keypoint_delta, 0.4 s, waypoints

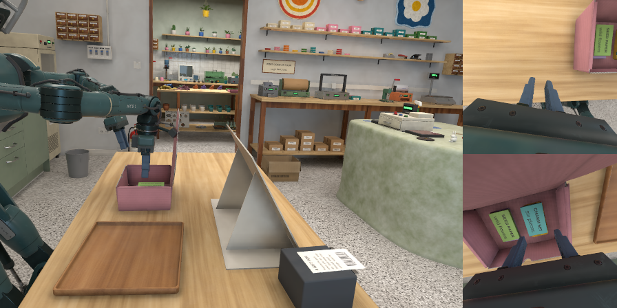R -256 336 1054, -4 100 -1, 17 0 -99, 57. L -407 324 1332, 30 95 -3, -6 -1 -100, 21. Base. Camera 1244, 1 24 97, 100 -5 0

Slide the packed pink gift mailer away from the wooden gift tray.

R444507447594486489584486541 L546517404551482511534481531 B500500500
